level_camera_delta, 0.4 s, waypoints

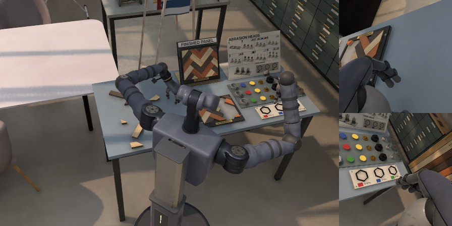R 637 1170 1288, 0 100 0, 52 0 85, 96, tips 15 -12 123, 21 106 124, 4 106 125, -13 107 122, -28 104 102. L 89 1470 1543, 0 100 0, -80 0 60, 48, tips 15 -15 124, 24 -78 125, 6 -78 125, -10 -41 66, -21 -39 60. Base. Camera 1530, 3 72 69, 100 -5 0

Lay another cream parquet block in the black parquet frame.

R500500500t500500500 L413509549500507500499t499500500i500500500r500500499l500500500 B500500500
